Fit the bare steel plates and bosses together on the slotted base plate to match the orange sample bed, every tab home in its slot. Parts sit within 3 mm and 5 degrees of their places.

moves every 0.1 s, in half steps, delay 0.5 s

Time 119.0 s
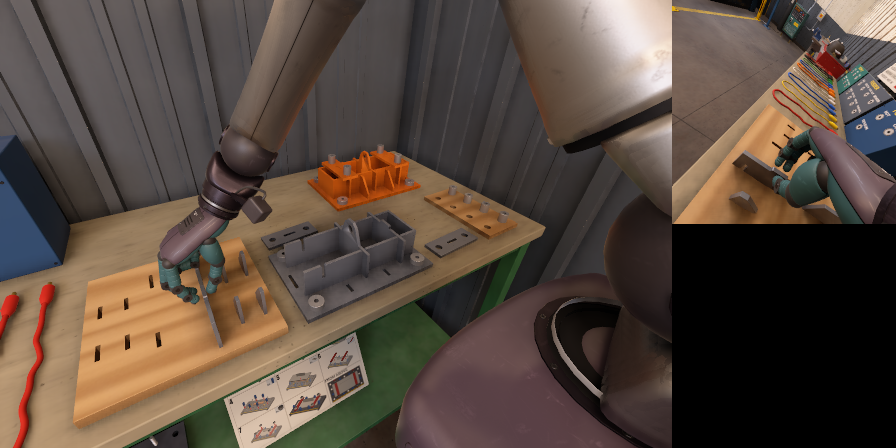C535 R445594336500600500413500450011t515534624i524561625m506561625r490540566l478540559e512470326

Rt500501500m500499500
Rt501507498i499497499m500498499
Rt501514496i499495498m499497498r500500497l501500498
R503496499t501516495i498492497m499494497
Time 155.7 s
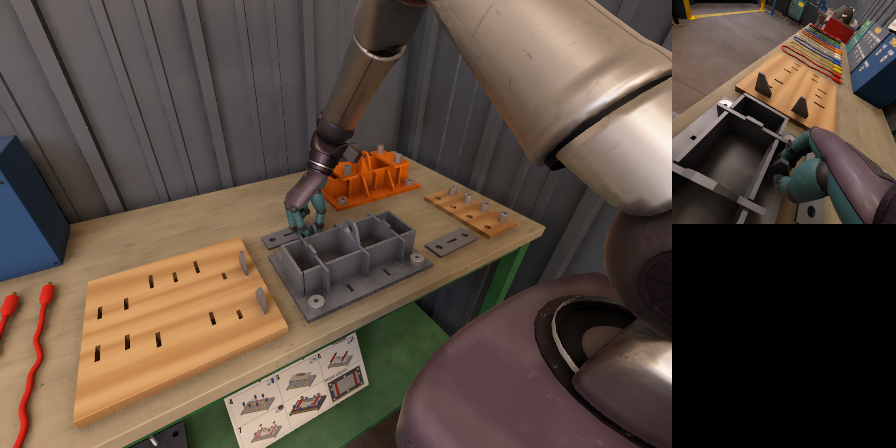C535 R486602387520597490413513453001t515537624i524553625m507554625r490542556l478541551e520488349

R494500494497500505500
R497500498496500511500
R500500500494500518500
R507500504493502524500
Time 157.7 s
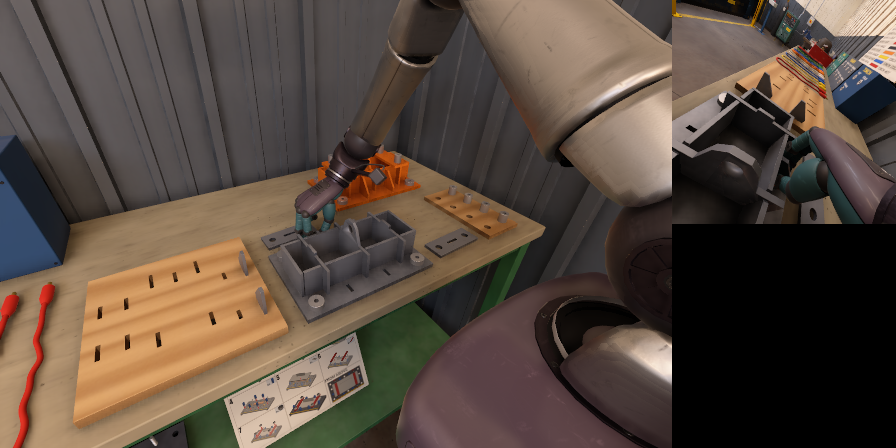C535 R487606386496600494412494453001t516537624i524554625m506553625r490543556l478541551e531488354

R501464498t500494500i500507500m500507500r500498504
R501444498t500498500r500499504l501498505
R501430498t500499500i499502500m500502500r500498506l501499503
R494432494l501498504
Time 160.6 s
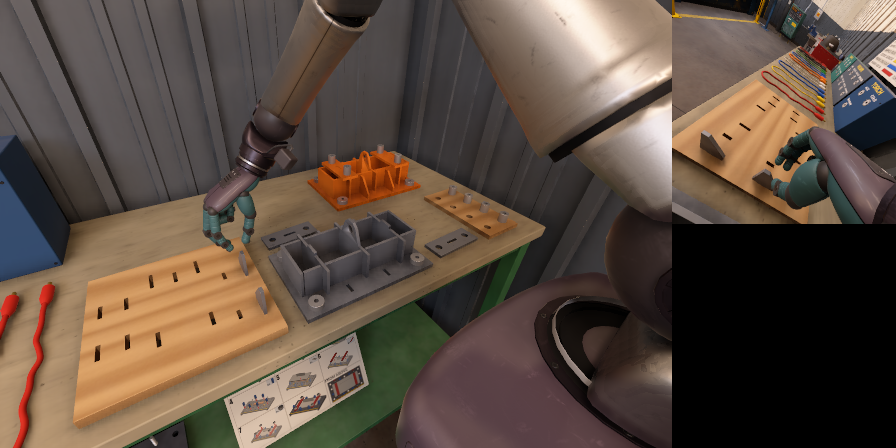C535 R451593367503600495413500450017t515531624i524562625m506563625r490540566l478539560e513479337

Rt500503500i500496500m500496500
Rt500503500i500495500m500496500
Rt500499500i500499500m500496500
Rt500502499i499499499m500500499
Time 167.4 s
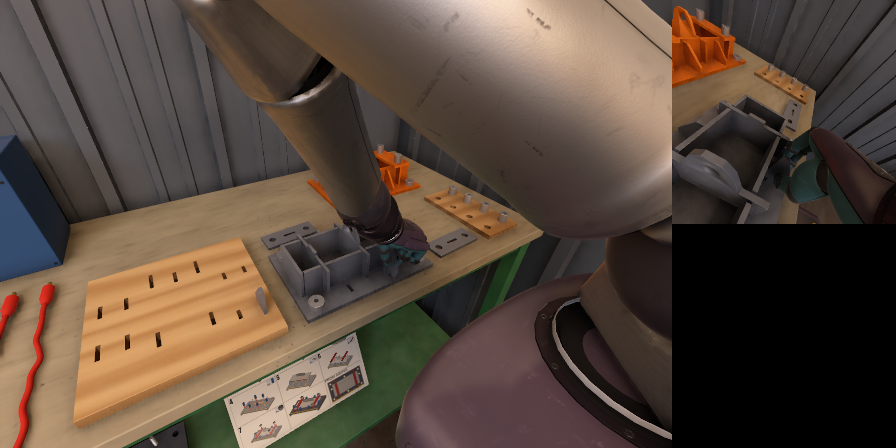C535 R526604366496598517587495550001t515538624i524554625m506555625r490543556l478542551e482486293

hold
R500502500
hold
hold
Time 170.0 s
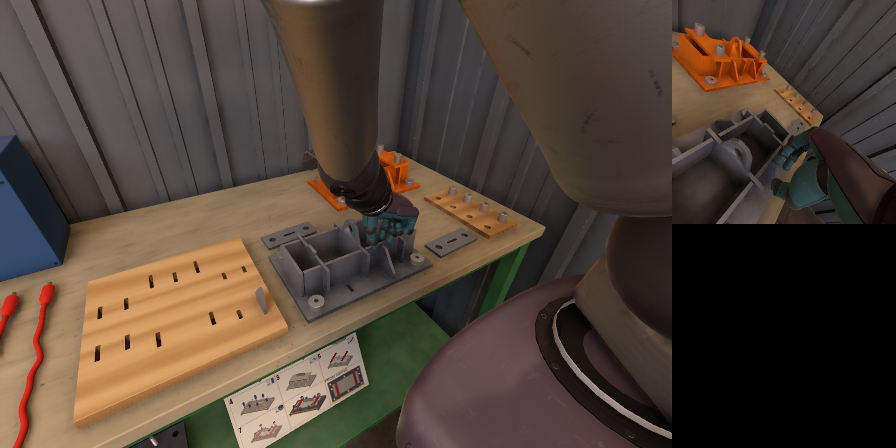C535 R519590365500600508567493574017t515531624i524563625m507563625r490539564l479538558e492471283

R455498478497424501500e477530484
R452498479497426501500
R454498480497426501500
R454498480499426502500e484516523
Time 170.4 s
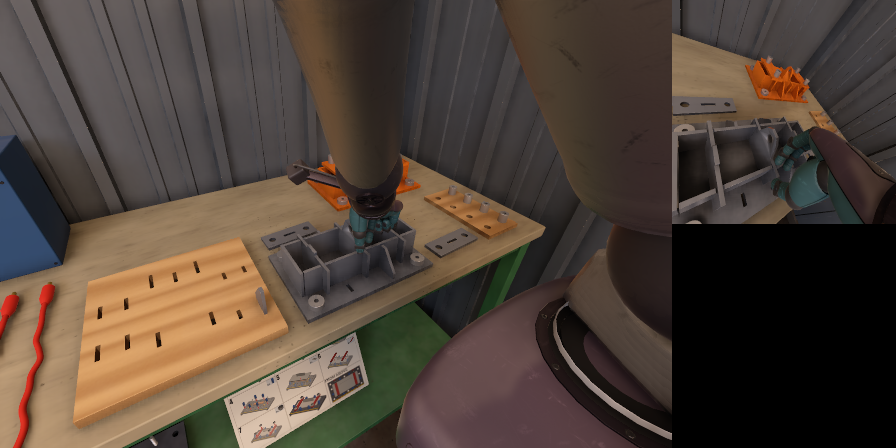C535 R510588361496600507527495596017t515531624i524563625m507563625r490540566l478538559e492472274

R454500480499424502500e484514532
R454500480497424501500e485514538
R453500482498426499500
R453500482498426499500
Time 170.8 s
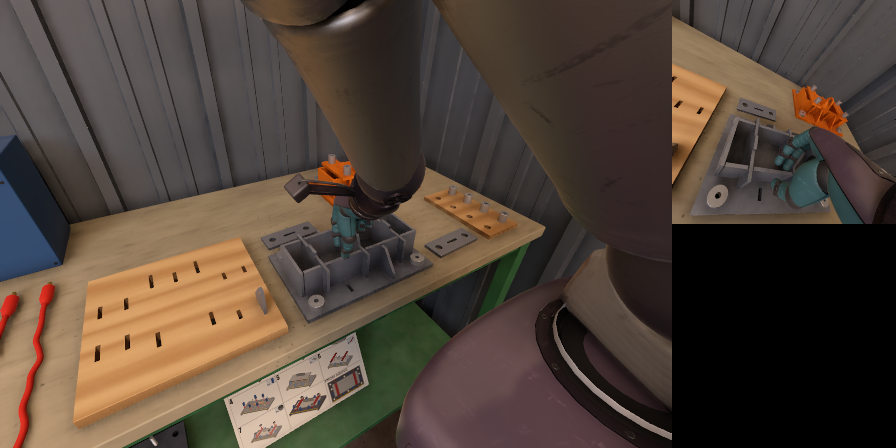C535 R501588357494600503480496598017t515531624i524563625m507563625r490540566l478538559e488477271

R453500482498426499500e493508540
R451498481497426501500e491512539
R451498481497424501500e489514535
R452500479500424500500e489516531
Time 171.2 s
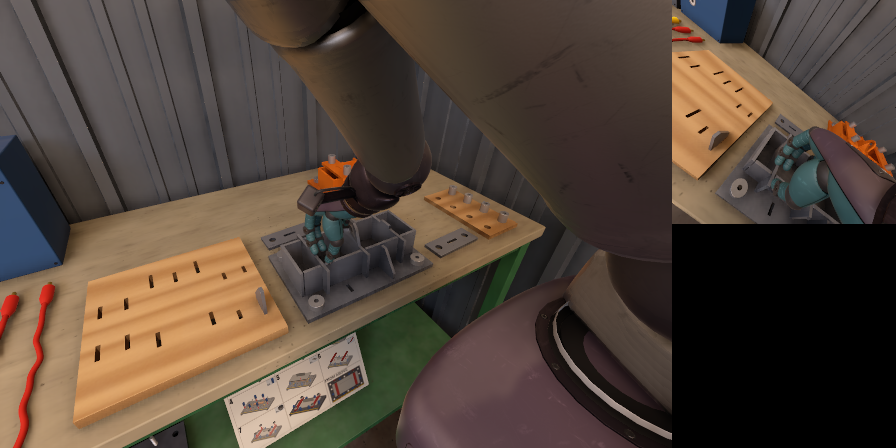C535 R492588353494600499438497579017t515531624i524563625m507563625r490540566l478538559e486479276

R454500480500426500500e489518526
R452500479500426500500e490518522
R452500479498426499500e488520521
R452500479498426499500e487522518
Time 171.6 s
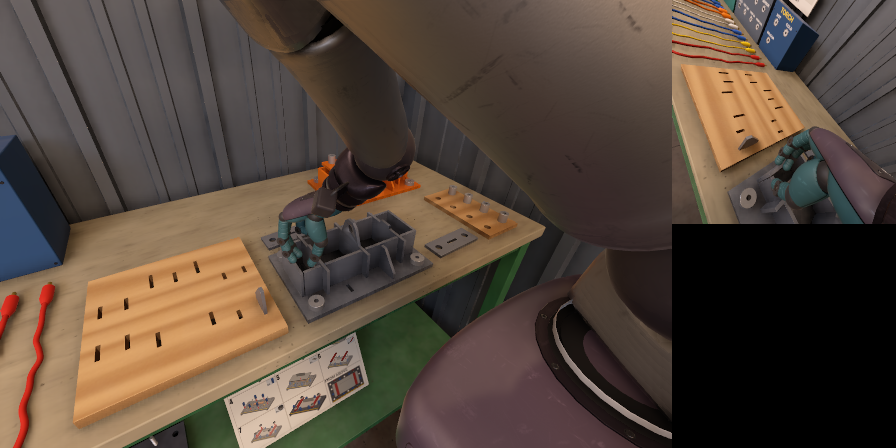C535 R483588350497600496410499543017t515531624i524563625m507563625r490540566l478538559e484481282

R457498482500434500500e488522514
R465498484500444500500
R478498490500464500500
hold
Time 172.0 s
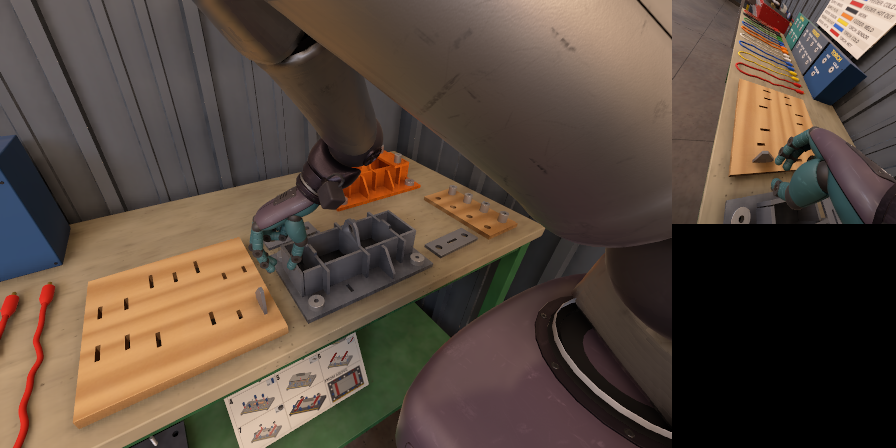C535 R474588346499600495400499498017t515531624i524563625m507563625r490540566l478538559e482484287

hold
hold
hold
Re514480512
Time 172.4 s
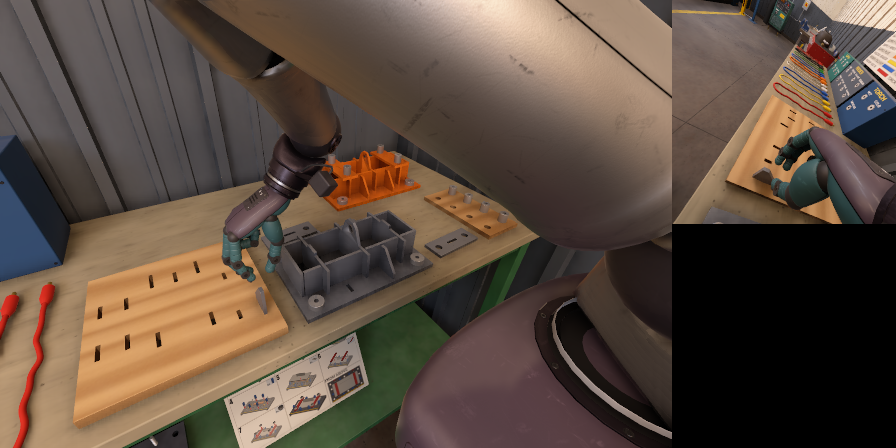C535 R466588343502600495410500457017t515531624i524563625m507563625r490540566l478538559e480487289

Re528460528
R503498499e540448539
Re543448541
Re535462532
hold
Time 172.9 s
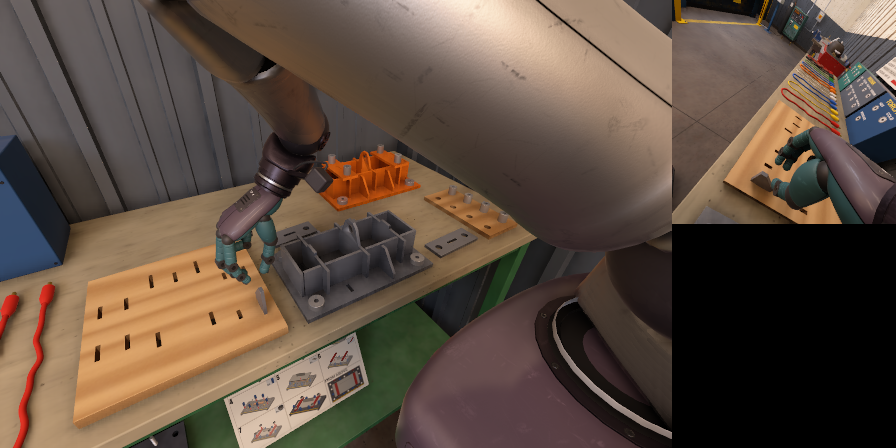C535 R465588342503600495413500451017t515531624i524563625m507563625r490540566l478538559e480488289

hold
hold
hold
R504518500
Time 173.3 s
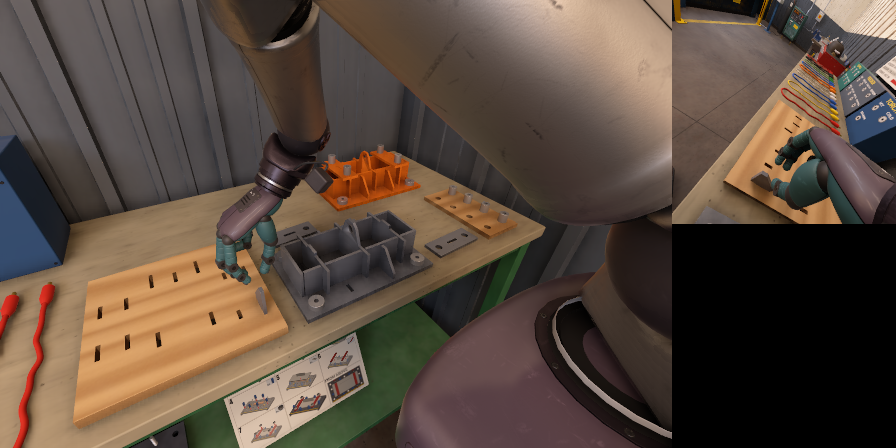C535 R465588342503600495413500451017t515531624i524563625m507563625r490540566l478538559e486480295

R504540500t500501500i500499500m499499500
R504562500500498500500t500504499i499498500m499498500r500500499l500501500
R503568502t500503500i500497500m500497500r501500500
R504560500t500504499i499498499m500498499r500500499
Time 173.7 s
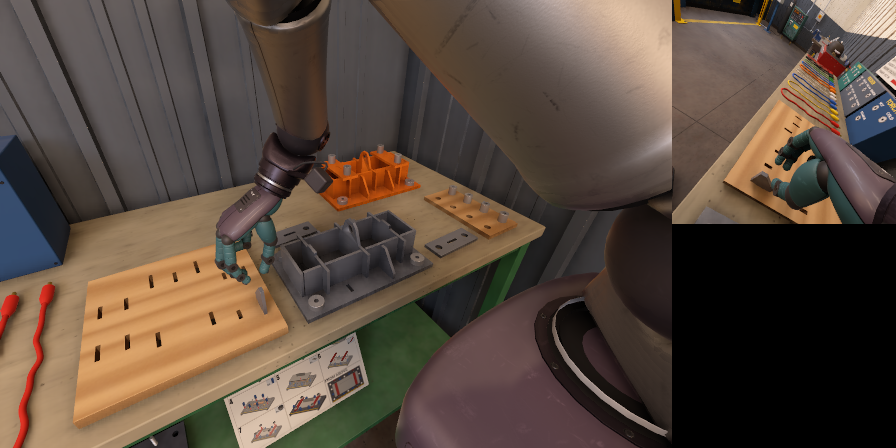C535 R465588342503600495413500451017t515531624i524563625m507563625r490540566l478538559e488478297

R504546500t500502500i500496500m500496500r500500501
R504526498t500503501m500496501
R503510499502502501500i500497501
Rt499503500i500495500m500495500
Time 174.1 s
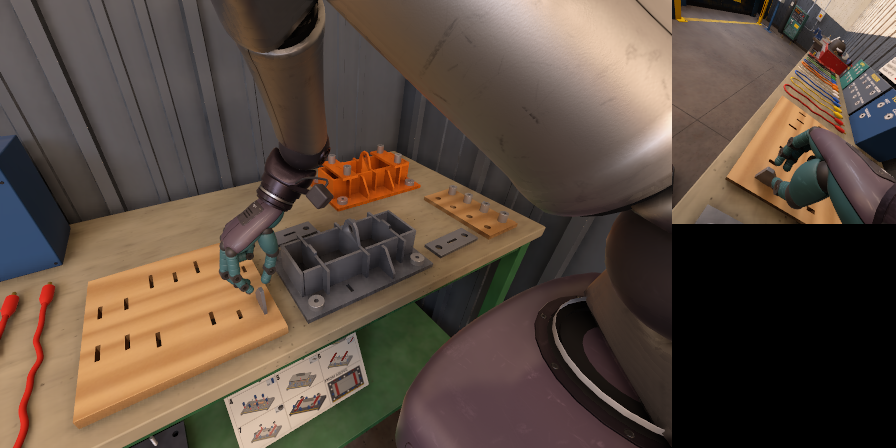C535 R465596343503600495413500450014t515533624i524561625m506562625r490540566l478539559e486481300

Rt499506500i500495500m500494500
Rt500501500i500494500m500499500
Rt501507498i499498499m500498498r500500499
R503500499t501512495i499496497m499496496r500500497l501500498
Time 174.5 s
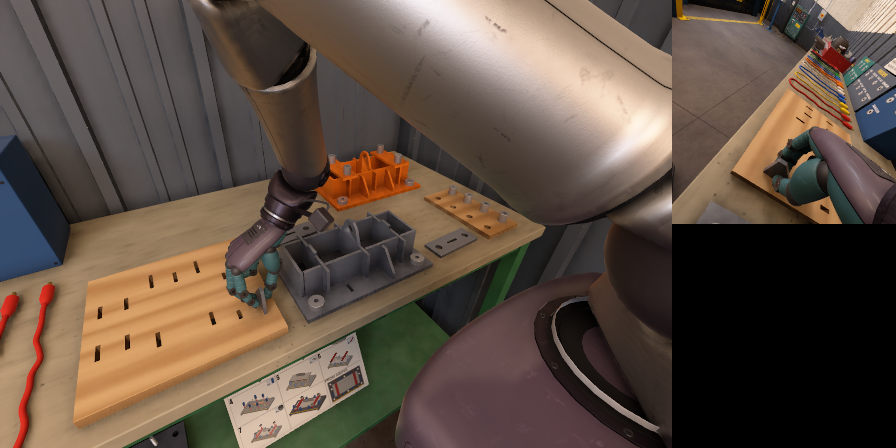C535 R465604343503600495413500450007t516536624i524558625m506557626r490540566l478539559e483487303

R503498499t502516493i498495496m499493496
R501486498t501514495i498493497r500500497l501500497
R503468499r500500497
R507450500500508500500i499492497r500500497l501500498
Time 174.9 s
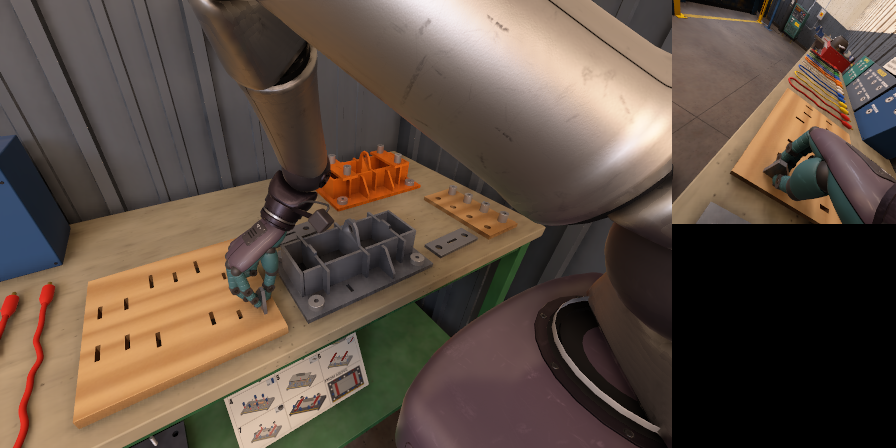C535 R465603343503600496413500451003t515536625i524554627m506555626r490540566l478539559e483487303

R512438503500518500500r500500497l500500498
R520434505498538499500e529448466
R528436507499558497500t502514495r500500497l500500498
R536446509499572497500
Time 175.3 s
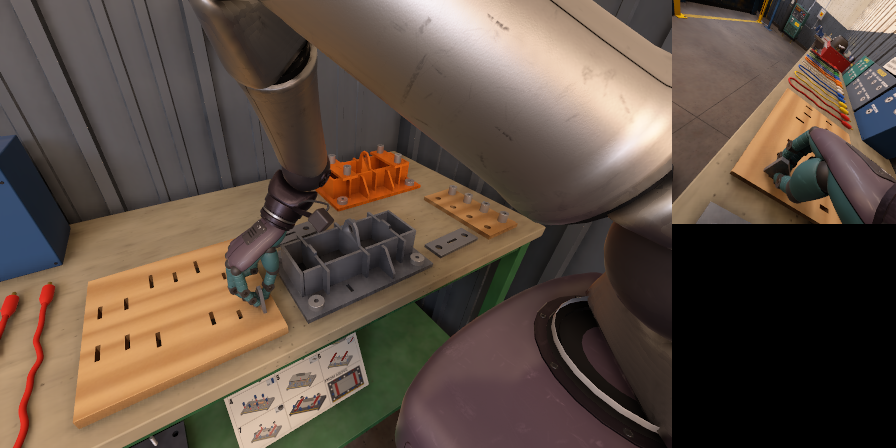C535 R465603343503600496413500451001t515539624i523555625m506555625r490540563l479539556e483487303

R541458510498578496500r500501498l500501498
R541470510498580496500
R541478510498580496500e528464452
R541482510498580496500r499501499l500501499e526470451
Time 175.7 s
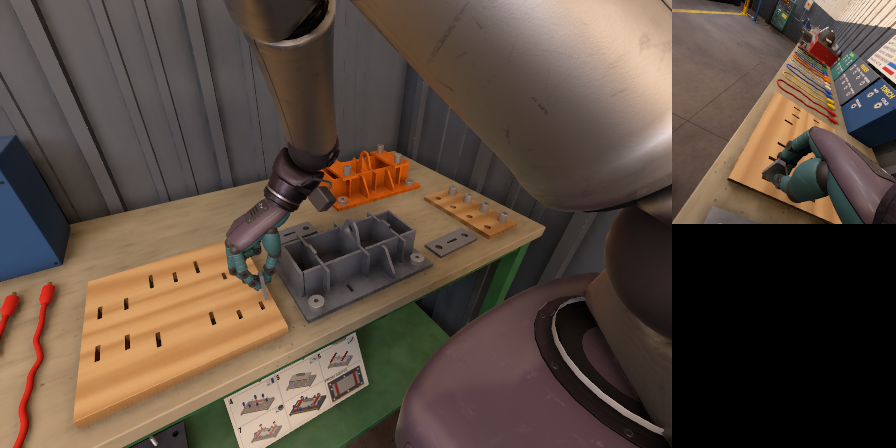C535 R467592343503600495407501464001t515538624i524554625m506554625r490540560l479540554e487479299

R541484510498580496500e526474451
R540486511497580498500e527474453
R541490510498580499500r500501499
R542492511498580499500
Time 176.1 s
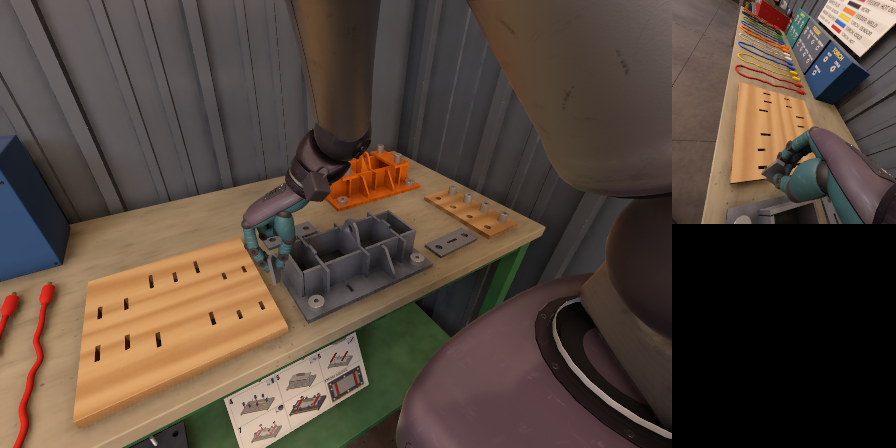C535 R473585345502600493401503511001t515538624i524554625m506554625r491541558l479541552e494470291

R541494510497580498500e528480463
R541494510497578498500
R541496510497578498500
R541496510497580501500
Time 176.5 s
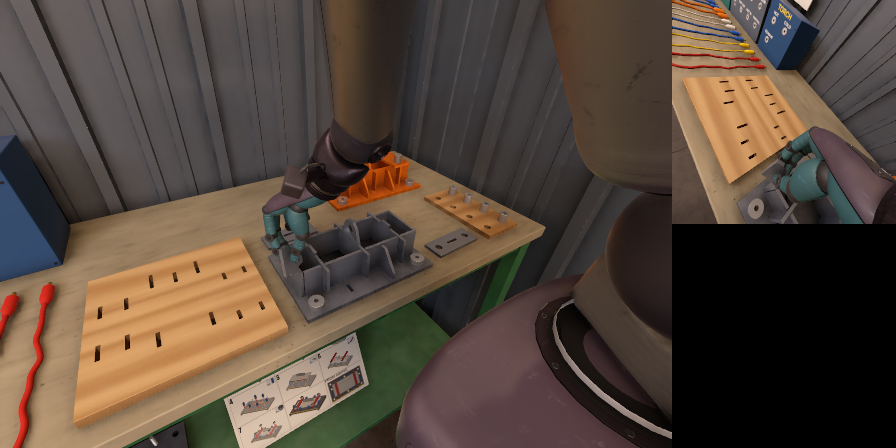C535 R480583347499599490418505557001t515538624i524554625m506554625r490541557l478541551e499465283

R541498510497580501500
R541498510497580501500
R541498510497580501500
R541500510497580501500
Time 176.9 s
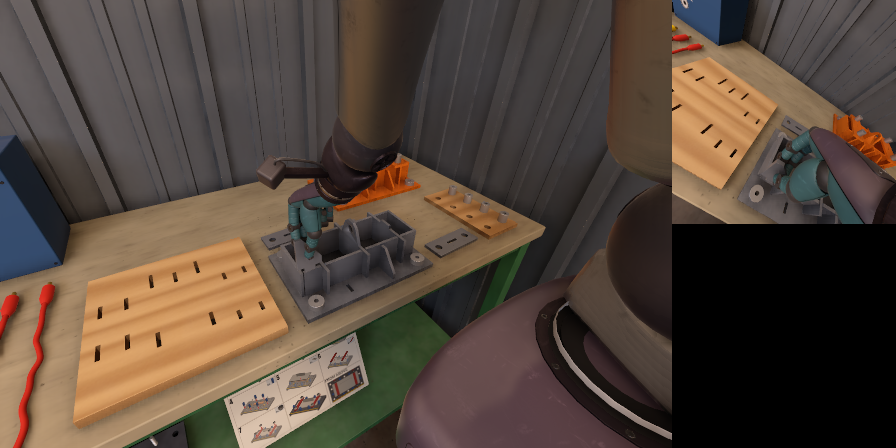C535 R487582349495599489455507589001t515538624i524554625m506554625r490542556l478541551e504461277

R542502508496580502500
R540506507496580502500
R542508508498580503500
R542512508498578503500
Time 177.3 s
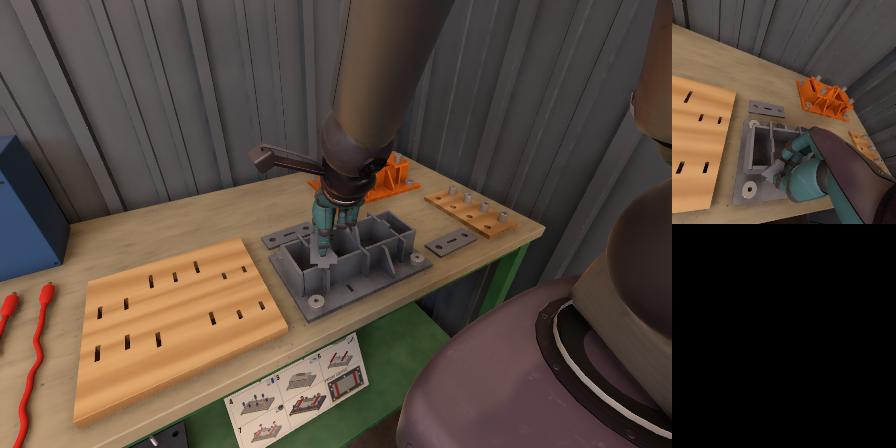C535 R494582351489599491503509600001t515538624i524554625m506554625r490542556l478541551e513455281

R540516507498576503500
R533530507499564502500
R525542505499548502500
R515558502500528500500e444542532
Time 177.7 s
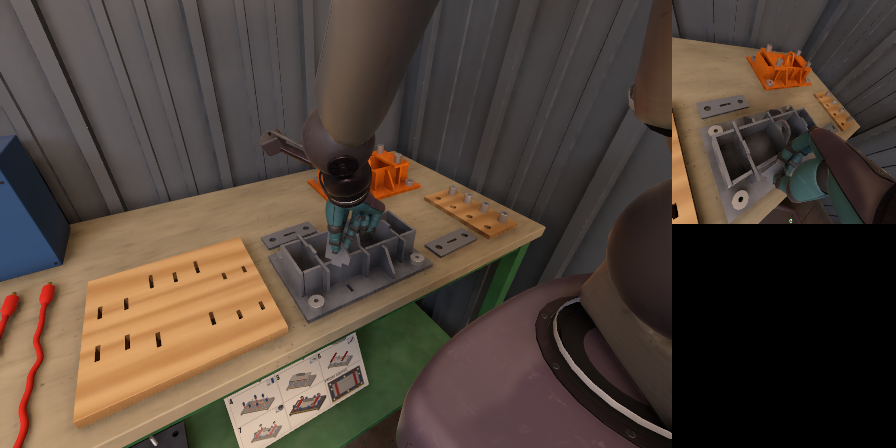C535 R500583353484599497550511586001t515538624i524554625m506554625r490542556l478541551e517453287

R509566501
R504560500
R503546499
R503526499
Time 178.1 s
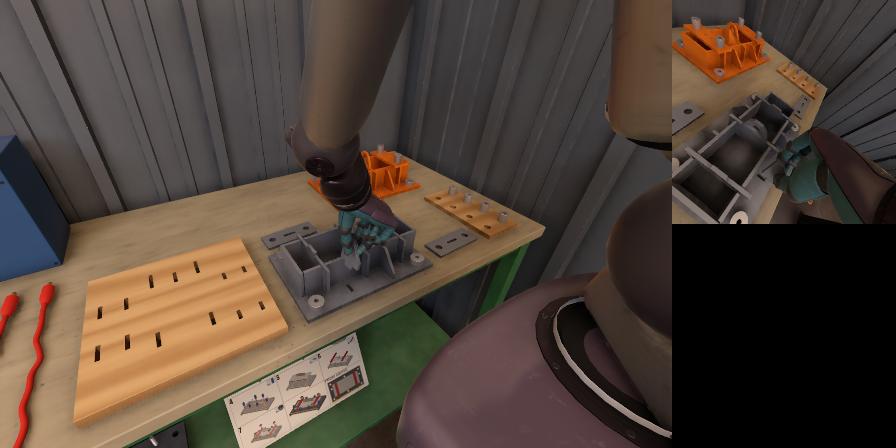C535 R506587354482598504582513556001t515538624i524554625m506554625r490542556l478541551e511456291

Rt502515495m500494498r500501500
hold
hold
hold
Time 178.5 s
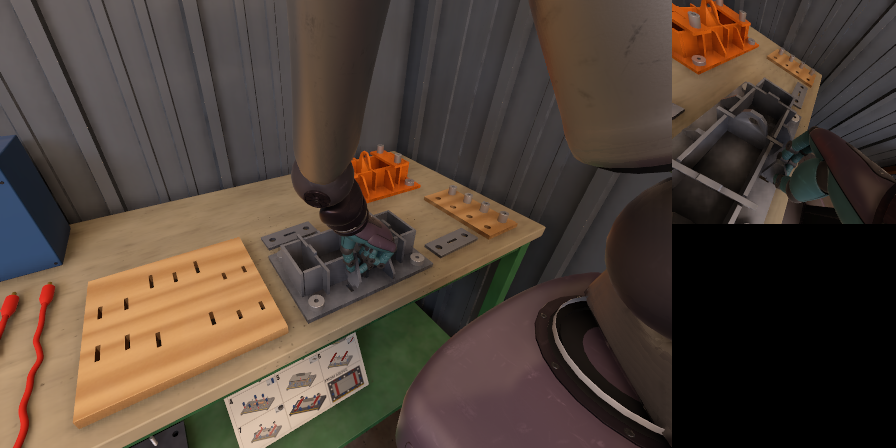C535 R507598355483598505586513549001t515538624i524554625m506554625r490542556l478541551e501464296

R502500501
R499504502502504501500
R499508502503506502500
R499510502507506504500
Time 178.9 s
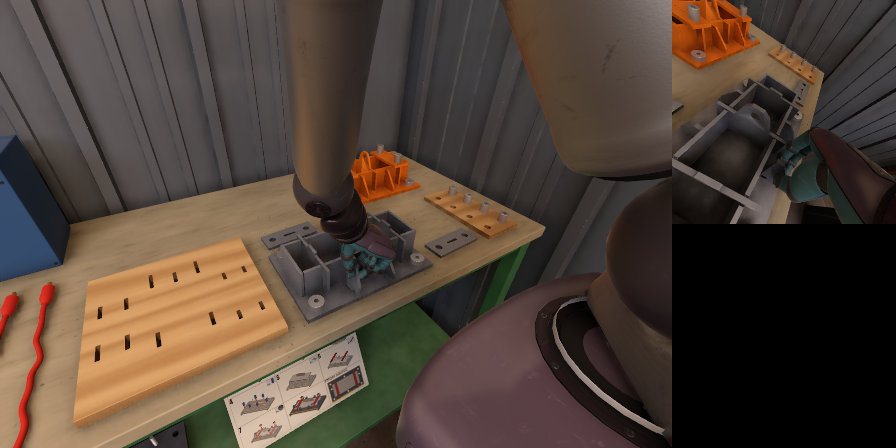C535 R507600355482598505586513549001t515538624i524554625m506555626r490543556l478541551e498467297

R501510503509504505500
R501512503
R502512501
R503512502
R503498499
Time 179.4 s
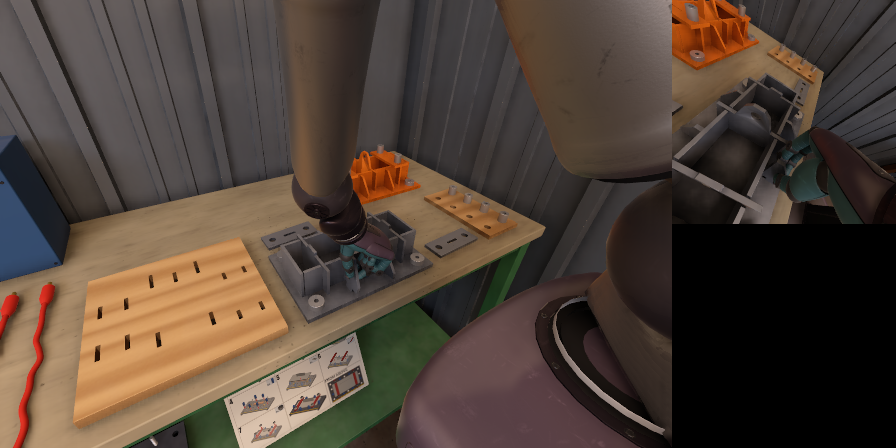C535 R507601355482598506587513547001t515538624i524554625m506555626r490543556l478541551e497468297

Ri497491497
hold
hold
hold
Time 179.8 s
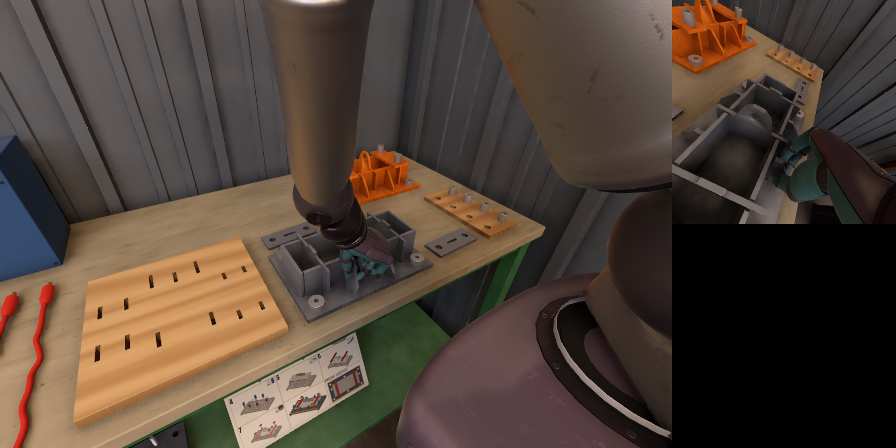C535 R507602356480597510588513546001t516539624i524555625m506554625r490543556l478541551e494470296

hold
R501494498498500487500
R500490500495500476500
R497490501496500467500
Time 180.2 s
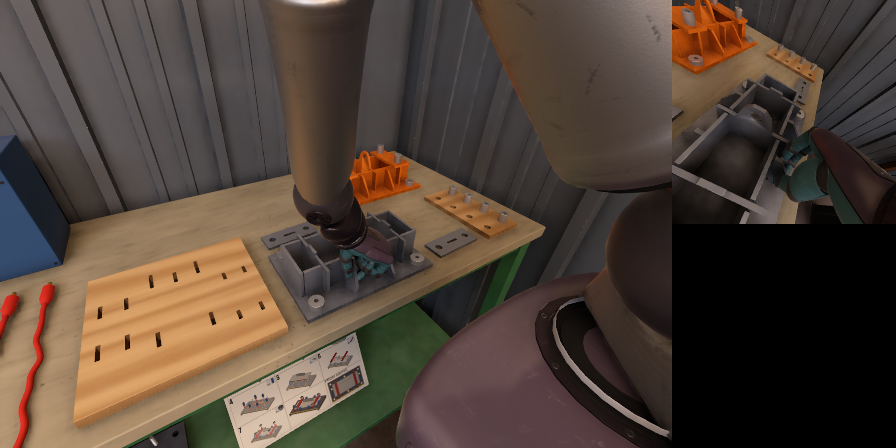C535 R507602356480598510588513546001t516539624i523555625m506555626r490543556l478541551e495470295

R499494502496500467500
R501500503496500475500
R505506503497500482500
R503506506
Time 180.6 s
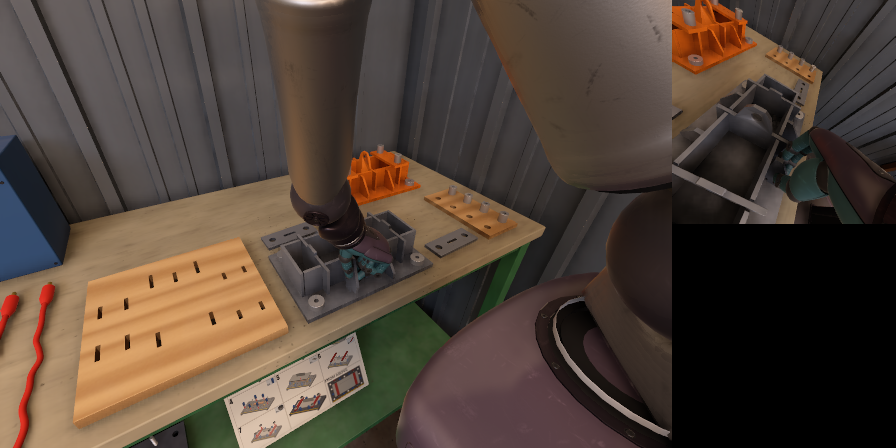C535 R507602356484598510588510546001t516539624i523555626m506555626r490543556l478541551e494470295

R500504507t500514495i499492497m500493496
R497502510
R496504511
R497506510
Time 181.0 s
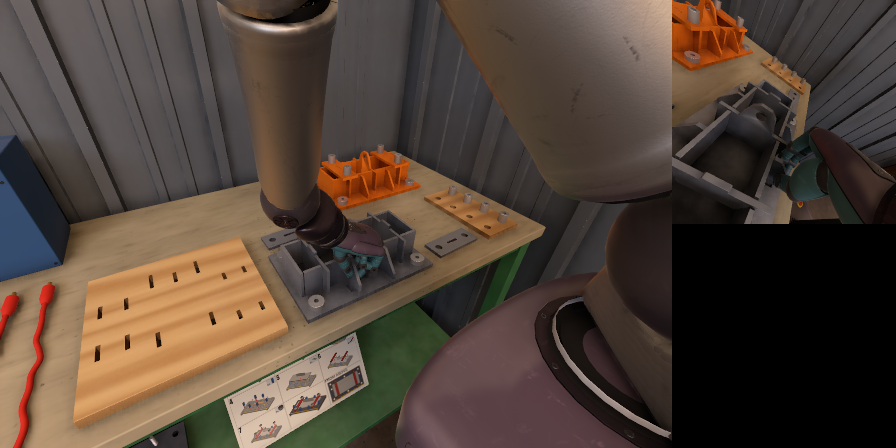C535 R507601356502600507588495546001t516539624i523555626m506555626r490543556l478541551e491474295

R499508506
R498510503t503513495
R499512502t503510497i499495498m499495498
Rt501504499i500498499m500498499
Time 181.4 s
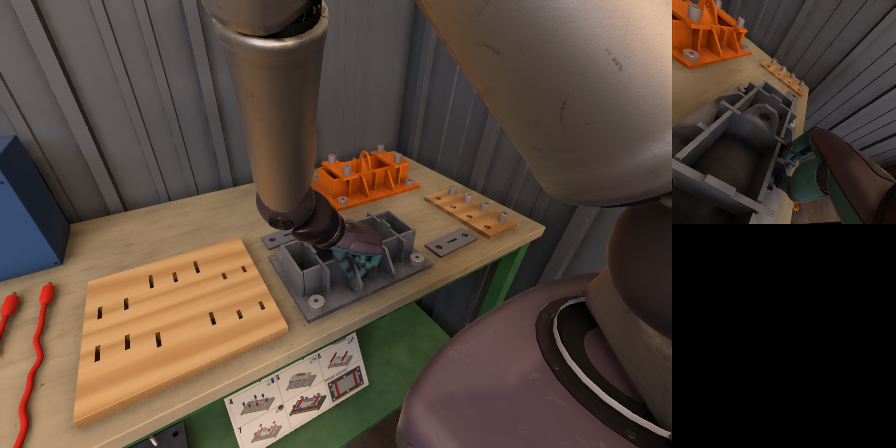C535 R507602357505600506588493546001t514539624i523554625m507555626r490543556l478541551e490476296

R499508502499502502500t500499500i500501500m500501500
Rt500497500i500503500m500504500
R503502499499500502500t500495500i500505500m500505500
R506498494499494509500t501494500i500507500m500506500r500499502l500500503
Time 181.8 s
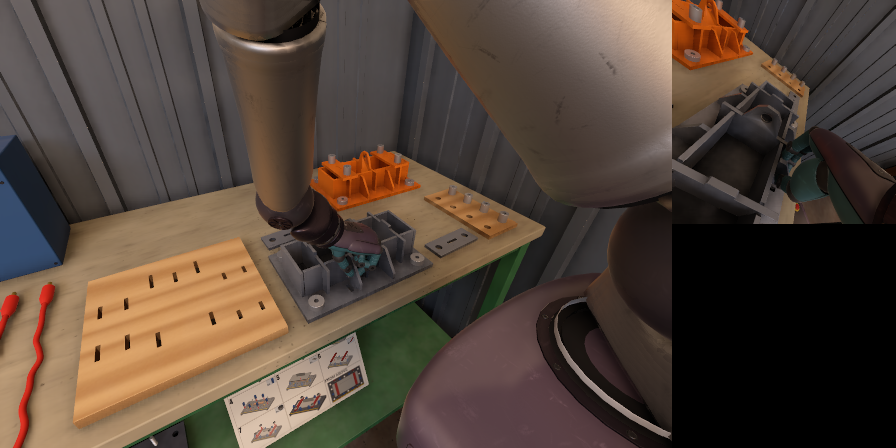C535 R507602358505600506588492546001t513539624i523554625m507555625r490543556l478541551e489476297

R509496489498492515500t502505500i500496500m500495500r500497510l501498509
Rt502506500i500496500m499495500
R507498495t501506500i500495500m499494500
R504498498499498502500t501500500i500496500m500497500
